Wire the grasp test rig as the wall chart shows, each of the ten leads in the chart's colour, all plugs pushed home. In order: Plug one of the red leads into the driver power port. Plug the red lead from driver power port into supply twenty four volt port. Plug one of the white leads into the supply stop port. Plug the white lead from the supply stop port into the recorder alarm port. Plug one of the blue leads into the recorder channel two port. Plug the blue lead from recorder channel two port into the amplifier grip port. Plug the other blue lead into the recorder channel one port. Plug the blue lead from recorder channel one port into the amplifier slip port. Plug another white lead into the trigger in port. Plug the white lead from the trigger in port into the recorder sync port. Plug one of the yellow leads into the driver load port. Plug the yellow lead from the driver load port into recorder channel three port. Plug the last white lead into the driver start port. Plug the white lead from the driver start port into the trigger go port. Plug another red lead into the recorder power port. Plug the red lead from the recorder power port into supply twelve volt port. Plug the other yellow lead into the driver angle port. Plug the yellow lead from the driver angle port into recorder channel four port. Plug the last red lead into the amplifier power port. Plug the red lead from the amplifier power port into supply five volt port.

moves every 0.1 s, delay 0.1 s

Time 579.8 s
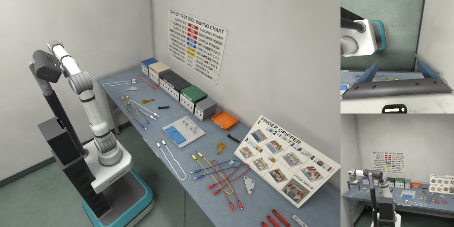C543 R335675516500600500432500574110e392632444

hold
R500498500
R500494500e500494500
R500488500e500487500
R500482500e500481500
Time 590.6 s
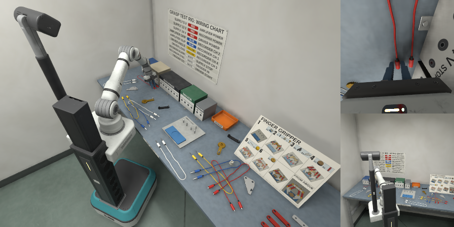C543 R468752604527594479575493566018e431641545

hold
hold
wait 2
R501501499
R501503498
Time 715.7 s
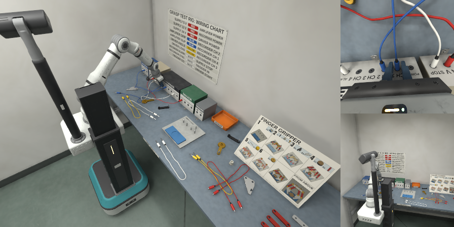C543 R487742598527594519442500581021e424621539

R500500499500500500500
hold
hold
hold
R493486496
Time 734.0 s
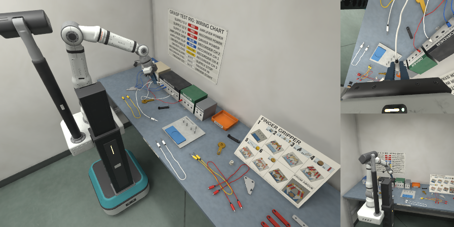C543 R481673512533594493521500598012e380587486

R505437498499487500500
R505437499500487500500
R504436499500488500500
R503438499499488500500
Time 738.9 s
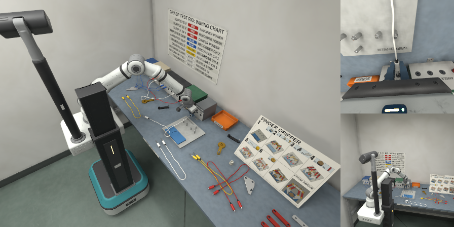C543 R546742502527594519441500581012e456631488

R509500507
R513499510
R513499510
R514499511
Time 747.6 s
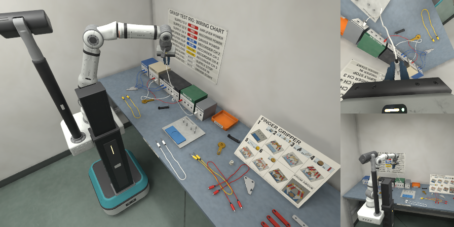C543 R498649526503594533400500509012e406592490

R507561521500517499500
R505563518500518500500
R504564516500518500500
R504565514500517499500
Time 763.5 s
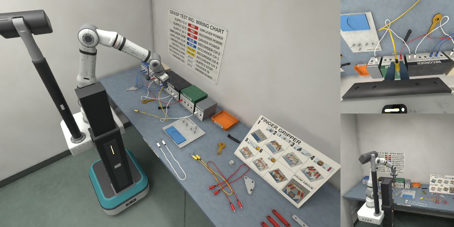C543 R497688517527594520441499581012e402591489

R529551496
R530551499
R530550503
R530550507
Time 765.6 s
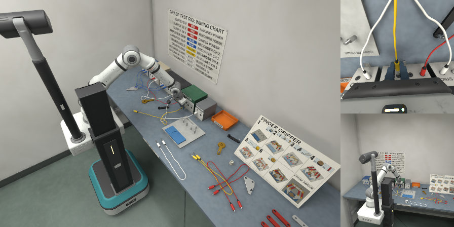C543 R530742522527594519441501581012e448622499

R506499505
R509500507
R512499509
R513499509
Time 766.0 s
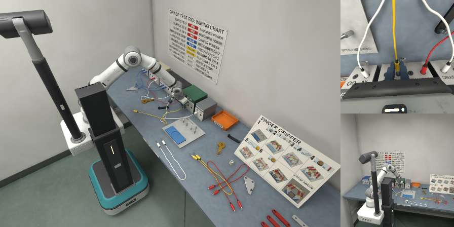C543 R533742525527594519441500581012e449624500

R514499510
R513499509
R513500510
hold
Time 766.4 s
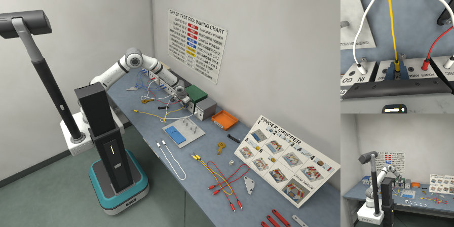C543 R537742527526595519441500581012e451627502

R507499505
R507499505501500499500
R506499504
R503499502
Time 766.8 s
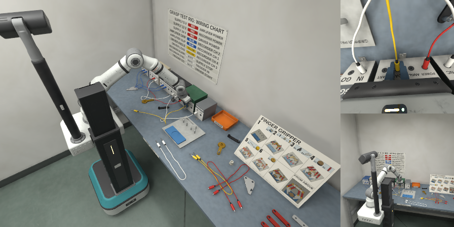C543 R537742528526595519441500581012e452628502

R500499500
R500499499
hold
R499499499
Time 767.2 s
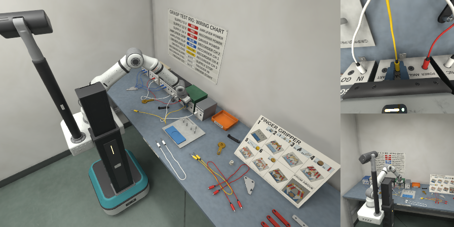C543 R537742528527594519441500581012e451627501

hold
R499499499500501500516
hold
R499499499500500500500
R500500500
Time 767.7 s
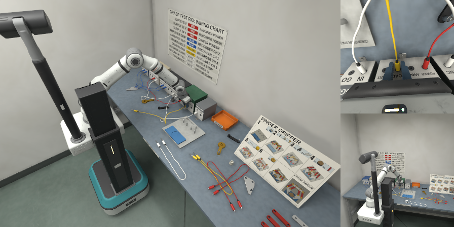C543 R537742527527594519442500581024e451627501

hold
hold
R492486496
R483472492500498500500
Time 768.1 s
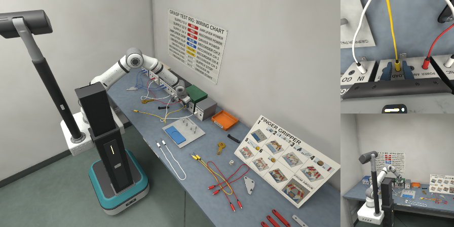C543 R537742527527594519442500581028e451627501

R471465491500490500500
R462467492500481500500
R458473495500475500500
R455479497500471501500
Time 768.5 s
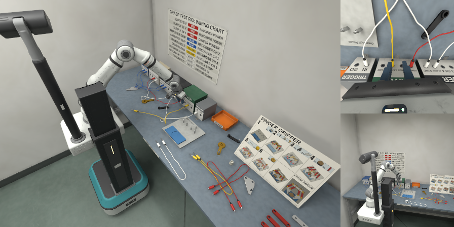C543 R523727524523594525427500568028e441614497

R453486499500470501500
R452490501500470501500
R451493502500470501500
R451497502500469501500
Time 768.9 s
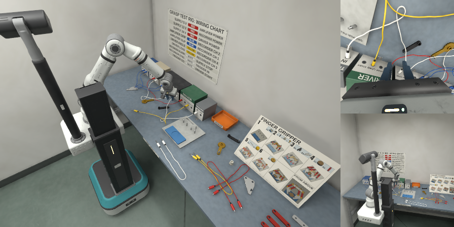C543 R503721524510594532405500530028e429605494

R451501501500469501500
R451504500500470501500
R451507500500470501500
R451509500500470500500
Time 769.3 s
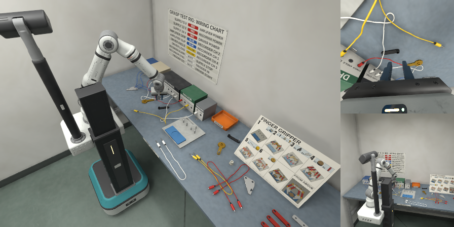C543 R482722524495594533401500485028e422600493

R452511500500470500500
R453513500500470501500
R454515499500470501500
R455515499500470501500
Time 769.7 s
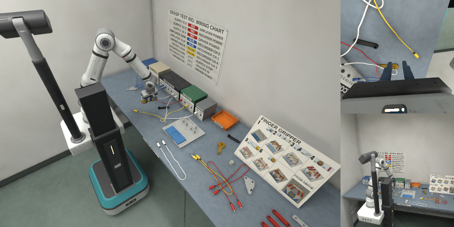C543 R461727524481594528418500442028e417598494

R456515499500472500500
R460516499500475500500
R466514498500481501500
R473511499500487501500
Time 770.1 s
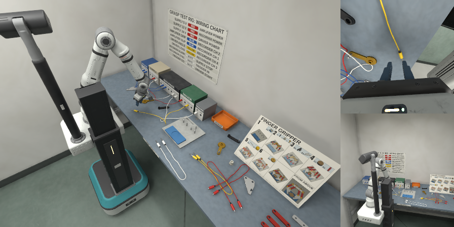C543 R444734524472594519445500417028e416598498

R484506500500493500500
R494502500
hold
hold
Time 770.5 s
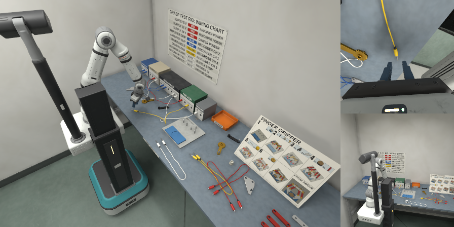C543 R436737524470594515455500410028e416598500

hold
R501513501500498500500
R502526502500495500500
R502530502500495501500
R501527501500496500500
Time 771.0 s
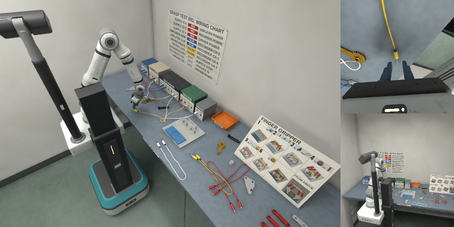C543 R437742524469594514459500409028e421601503

R500521500
R500515500
R500509500
R500505500
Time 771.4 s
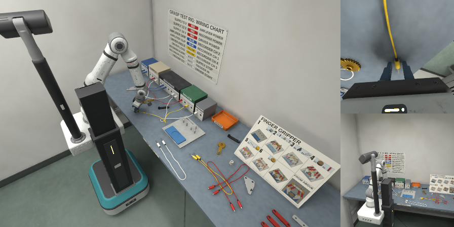C543 R437752525468594513462500408028e430608507

hold
R500501500500500500472
hold
hold
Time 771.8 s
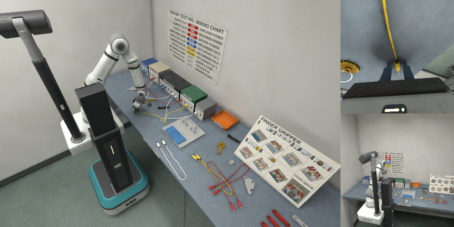C543 R437753525469594513462500408028e431609507

hold
hold
hold
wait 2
R500484501500502500500
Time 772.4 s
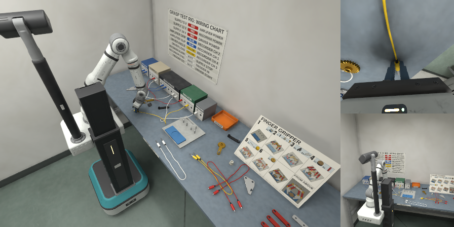C543 R437753525469594513462500408012e431609507

R499465502500505500500
R498450503500512500500
R499442504500519501500
R500438505500523501500
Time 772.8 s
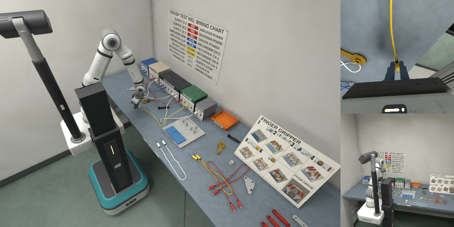C543 R437740525470594516453501412012e419600502

R500437505500524500500
R500436505500525500500
R501436506500525501500
R502436507500525501500
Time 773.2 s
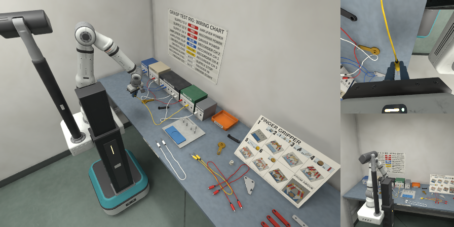C543 R437712527478594526425501434012e391588490

R504437510501525500500
R507439515501525500500
R512448522500525501500
R519484530500525501500
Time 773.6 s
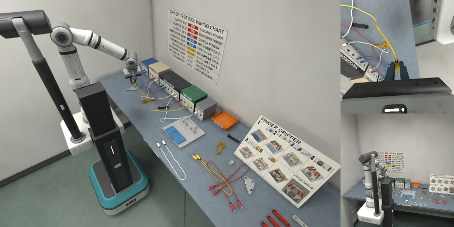C543 R438688531488594532408501462012e368587481

R525523536501525500500
R528544535501525500500
R530549531500525499500
R532549529500525499500
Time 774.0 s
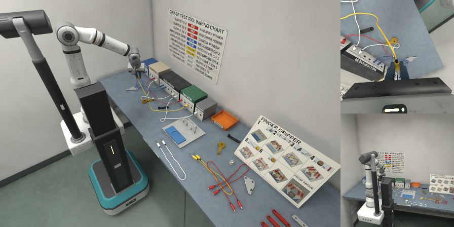C543 R448689545501594534400499503012e377587486

R534549528501525499500
R536549528501525499500
R537548527500525499500
R538547526500525499500
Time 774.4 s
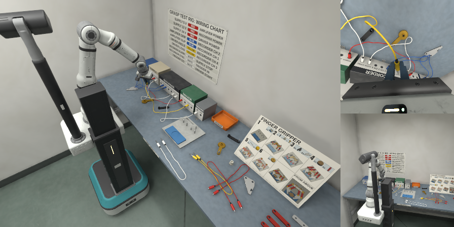C543 R463710558514594531408500540012e398591501

R538546526501525499500
R537544525501524499500
R534541523501521500500
R528534519500515500500
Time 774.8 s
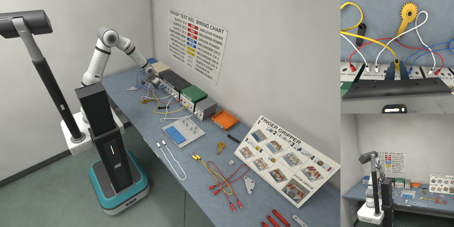C543 R479730568524594524430500571012e417604518

R521526514500509499500
R511514508
hold
hold
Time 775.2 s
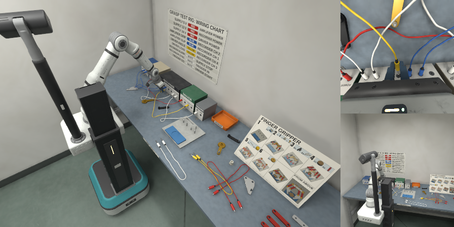C543 R489741574528594520442500581012e426613526

hold
hold
R505503503500500501500
R509505505499501501500
